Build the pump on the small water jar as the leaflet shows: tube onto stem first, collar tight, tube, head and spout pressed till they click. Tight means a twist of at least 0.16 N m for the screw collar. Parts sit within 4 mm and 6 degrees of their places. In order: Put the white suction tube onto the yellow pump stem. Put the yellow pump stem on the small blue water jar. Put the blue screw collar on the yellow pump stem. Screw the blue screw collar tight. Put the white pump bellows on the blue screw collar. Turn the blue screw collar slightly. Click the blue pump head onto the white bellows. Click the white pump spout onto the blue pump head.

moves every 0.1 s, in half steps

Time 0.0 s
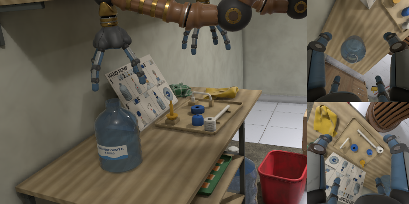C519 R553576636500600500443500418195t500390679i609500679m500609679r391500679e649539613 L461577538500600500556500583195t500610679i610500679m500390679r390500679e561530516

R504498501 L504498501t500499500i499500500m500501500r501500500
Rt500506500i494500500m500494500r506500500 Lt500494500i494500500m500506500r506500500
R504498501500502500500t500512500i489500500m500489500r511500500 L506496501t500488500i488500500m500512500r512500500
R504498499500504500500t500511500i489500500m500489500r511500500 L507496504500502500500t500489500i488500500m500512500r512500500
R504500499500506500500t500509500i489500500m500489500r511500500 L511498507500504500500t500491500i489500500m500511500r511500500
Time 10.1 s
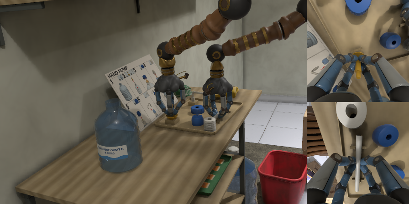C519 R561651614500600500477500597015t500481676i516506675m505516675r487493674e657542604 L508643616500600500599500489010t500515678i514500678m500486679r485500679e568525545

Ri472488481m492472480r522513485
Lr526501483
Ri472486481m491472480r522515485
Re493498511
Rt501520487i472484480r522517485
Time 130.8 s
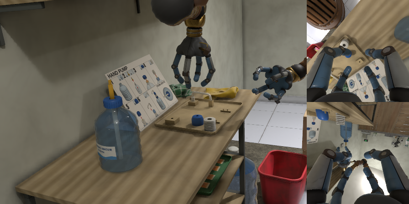C519 R605617597423497436551438441060t500460679i540500679m500539679r460500679e744558641 L532599577491599504458500409069t500544679i544500679m500455679r455500679e512516472

L549558526502492499500
L544558523502490500500
L538556520502490500500
L531554516502492499500
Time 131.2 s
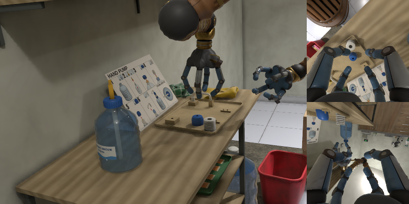C519 R605617597423497436551438441060t500460679i540500679m500539679r460500679e744558641 L541613582491599505464501407069t500544679i544500679m500455679r455500679e516527480

L528552513502494499500
L520548509e514526520
L515546506e508518516
L512544503
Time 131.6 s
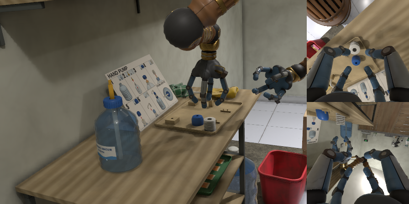C519 R605617597423497436551438441060t500460679i540500679m500539679r460500679e744558641 L544623584491599505466502406069t500544679i544500679m500455679r455500679e519534483

L512542503500500500500
L508536502
L508532502
L506526501
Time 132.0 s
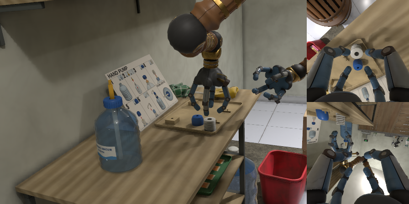C519 R605617597423497436551438441060t500460679i540500679m500539679r460500679e744558641 L546632585491600504466501406069t500544679i544500679m500455679r455500679e521538485

L506520501
L504512499
L502506499
L500502498
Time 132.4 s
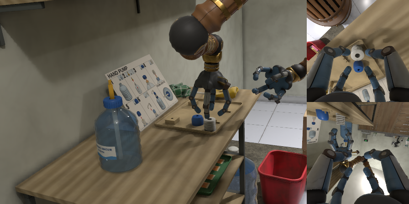C519 R605617597423497436551438441060t500460679i540500679m500539679r460500679e744558641 L547635586491600505466501406069t500544679i544500679m500455679r455500679e522539486

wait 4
L500500498
hold
L501500496
hold
L500498498
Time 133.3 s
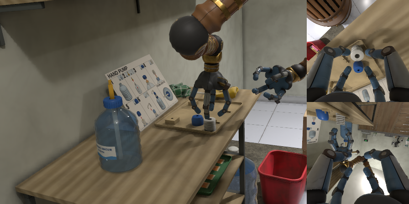C519 R605617597423497436551438441060t500460679i540500679m500539679r460500679e744558641 L547635585491600505466501406069t500544679i544500679m500455679r455500679e522539486

hold
L502506500
L502516500
L502524499
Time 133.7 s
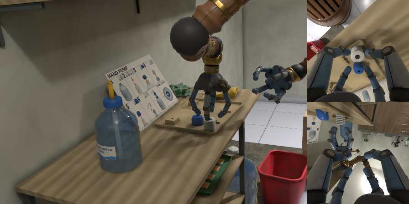C519 R605617597423497436551438441060t500460679i540500679m500539679r460500679e744558641 L547638586491600505466501406069t500544679i544500679m500455679r455500679e523540486

L501530496
L501532496
L500530498
L500524498
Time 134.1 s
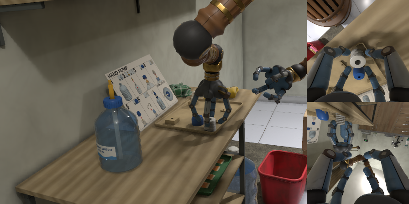C519 R605617597423497436551438441060t500460679i540500679m500539679r460500679e744558641 L547645585491600505467501406069t500544679i544500679m500455679r455500679e525543487

L500518498
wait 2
L500498498
hold
Lt500497500i497500500m500502500r503500500
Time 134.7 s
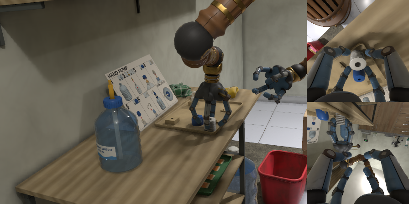C519 R605617597423497436551438441060t500460679i540500679m500539679r460500679e744558641 L547647585491600505466501406069t500544679i544500679m500455679r455500679e526544487

Lt500495500i495500500m500505500r505500500
Lt500494500r505500500
Lt500495500i495500500m500505500r505500500
Lt500495500i495500500m500505500r505500500
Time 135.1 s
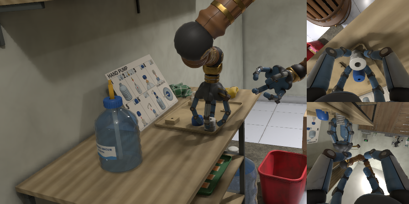C519 R605617597423497436551438441060t500460679i540500679m500539679r460500679e744558641 L547647585491600505466501406059t500538679i540500679m500460679r460500679e526544487

Lt500495500i495500500m500505500r505500500
Lt500495500i495500500m500505500r505500500
Lt500495500i495500500m500505500r505500500
Lt500495500i495500500m500505500r505500500
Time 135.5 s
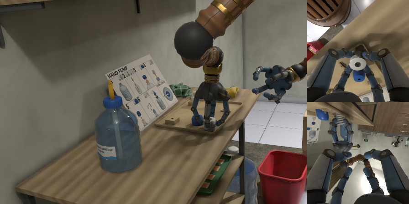C519 R605617597423497436551438441060t500460679i540500679m500539679r460500679e744558641 L547647585491600505466501406049t500533679i535500679m500465679r465500679e526544487

Lt500495500i495500500m500505500r505500500
Lt500497498i496500498m500504498r504500498
Lt500492495i488500494m500512494r512500494
Lt500486493i480500490m500520490r520500490
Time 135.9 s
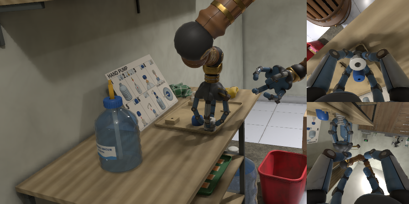C519 R605617597423497436551438441060t500460679i540500679m500539679r460500679e744558641 L547646585491600505466501406045t500531679i533500679m500467679r468500679e526544487

Lt500484492i478500489m500522489r522500489
Lt500485493
hold
hold
L502494499
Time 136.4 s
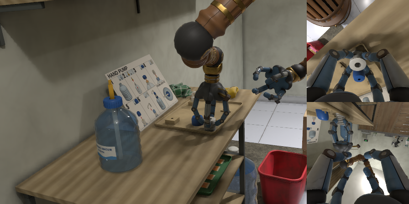C519 R605617597423497436551438441060t500460679i540500679m500539679r460500679e744558641 L547647585491600505466501406042t500530678i532500678m500468678r469500678e526544487

L502490499
L500482498
L500472500
L500462498
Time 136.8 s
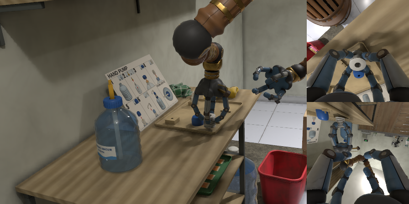C519 R605617597423497436551438441060t500460679i540500679m500539679r460500679e744558641 L547641585491599505466502406042t500530678i532500678m500468678r469500678e525542486

L503454497
L502448499
L500442500e484474500
L497436495e480470497
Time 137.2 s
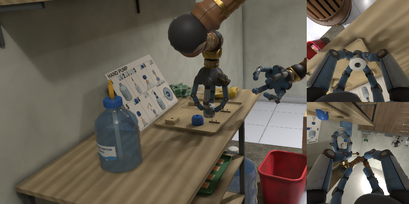C519 R605617597423497436551438441060t500460679i540500679m500539679r460500679e744558641 L547629585491599505466502406042t500530678i532500678m500468678r469500678e522538485

L496430491
L487424487
L480420481
L469422474i478502489r520499490
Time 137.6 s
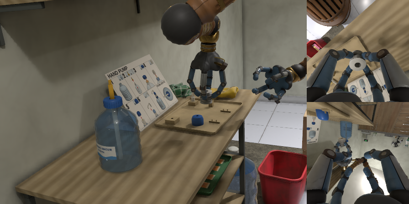C519 R605617597423497436551438441060t500460679i540500679m500539679r460500679e744558641 L544614583491599505466502406042t500530678i532500678m500468678r469500678e518530481

L458424469
L454428462
L451430457
L447430456e490442448
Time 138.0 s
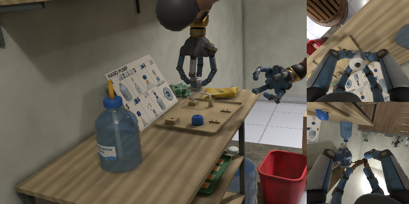C519 R605617597423497436551438441060t500460679i540500679m500539679r460500679e744558641 L534598575491599505466502406042t500530678i532500678m500468678r469500678e515520470

L443432453e492440447
L438434450e500444442
L434438449e504446439
L436440449
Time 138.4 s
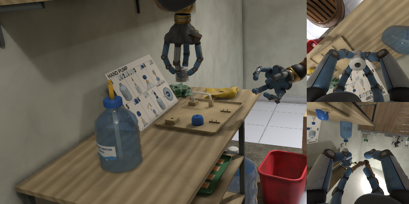C519 R605617597423497436551438441060t500460679i540500679m500539679r460500679e744558641 L520583564491599505466502406042t500530678i532500678m500468678r469500678e515507457

L438444452
L437450454
L439456456
L438460458
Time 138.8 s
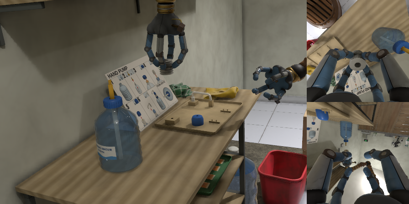C519 R605617597423497436551438441060t500460679i540500679m500539679r460500679e744558641 L505572553491600505466502406042t500530678i532500678m500468678r469500678e518498446

L433460461e509466471
L429464462e509468473
L427468460e507470479
L426470459e506474483
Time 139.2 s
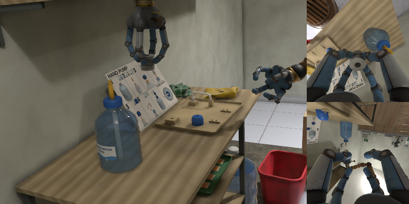C519 R605617597423497436551438441060t500460679i540500679m500539679r460500679e744558641 L487563543492600505466502406042t500530678i532500678m500468678r469500678e520491440

L423474461e505482487
L423484461e504488491
L427492462e500492498
L435498470e497496503
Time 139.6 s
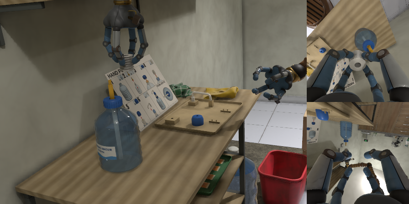C519 R605617597423497436551438441060t500460679i540500679m500539679r460500679e744558641 L469561534492600505466502406042t500530678i532500678m500468678r469500678e521487437

L444504478e497500503
L453506482e497502505
L463506485e497502505
L472506489
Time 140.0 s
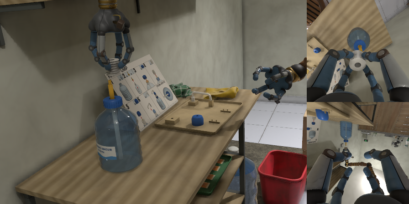C519 R605617597423497436551438441060t500460679i540500679m500539679r460500679e744558641 L459562530492600505466502406042t500530678i532500678m500468678r469500678e520488438

L480506491
L487504493
L493502496
hold
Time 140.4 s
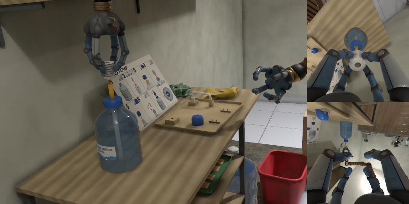C519 R605617597423497436551438441060t500460679i540500679m500539679r460500679e744558641 L455564529492600505466502406042t500530678i532500678m500468678r469500678e520488439

hold
Li478501489m498521490r520500491
hold
hold
hold
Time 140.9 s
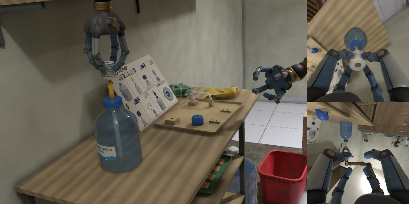C519 R605617597423497436551438441060t500460679i540500679m500539679r460500679e744558641 L456564529491600505466502406042t500530678i531500678m500468678r469500678e520488439

hold
L504496501
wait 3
L506502499
L508508500
L506514499
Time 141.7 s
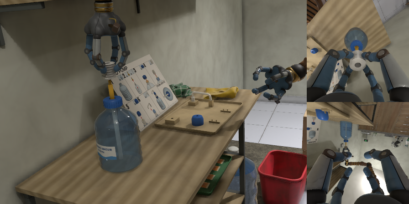C519 R605617597423497436551438441060t500460679i540500679m500539679r460500679e744558641 L456565529491600505466502406042t500530678i531500678m500468678r469500678e520489439

L504518499
L502520500
L502522500
L502522500
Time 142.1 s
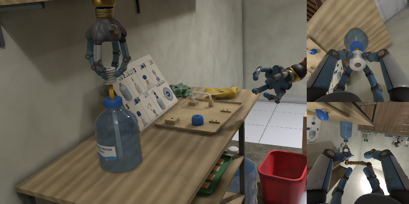C519 R605617597423497436551438441060t500460679i540500679m500539679r460500679e744558641 L456570529491600505466502406042t500530678i531500678m500468678r469500678e520492439

L504518501
L504510501
hold
hold
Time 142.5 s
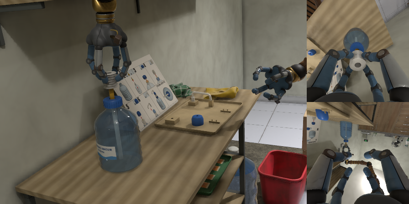C519 R605617597423497436551438441060t500460679i540500679m500539679r460500679e744558641 L456573529491600505466502406042t500530678i531500678m500468678r469500678e521494440

hold
L504508501i478502489m500521489r520498490e497500505
L503522503e499506504
L504528501
